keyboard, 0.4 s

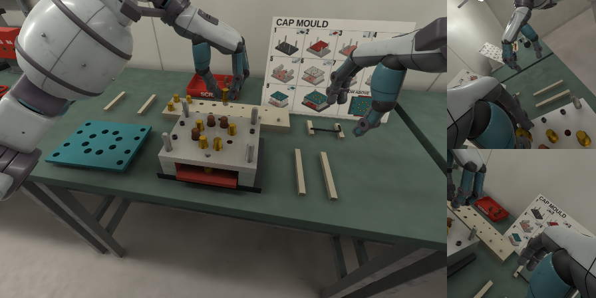R 244 219 331, -1 99 12, -9 -12 99, 70, tips 22 13 153, 33 103 155, 9 103 154. L 3 226 424, 12 99 1, -99 12 0, 8, tips 21 -42 153, 34 -70 155, 9 -71 154. Base. Camera 412, 0 70 72, 100 0 0

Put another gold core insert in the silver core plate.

L> d11 f21 s55 e8 x8
